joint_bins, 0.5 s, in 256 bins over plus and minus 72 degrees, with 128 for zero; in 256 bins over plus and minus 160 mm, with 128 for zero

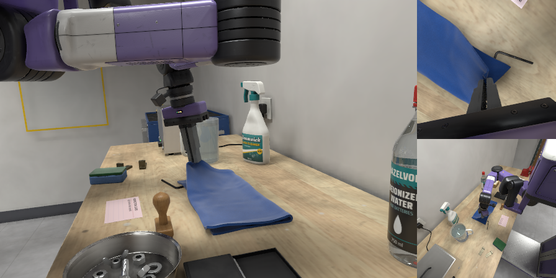R joints 30 89 -92 138 80 -92 56, 629 172 955, 14 0 -99, -77 62 -11, 5. Torso joints 406. Camera 500 -585 1140, 22 96 -18, 97 -23 -5

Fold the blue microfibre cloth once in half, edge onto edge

125 125 124 130 123 128 137 0 128
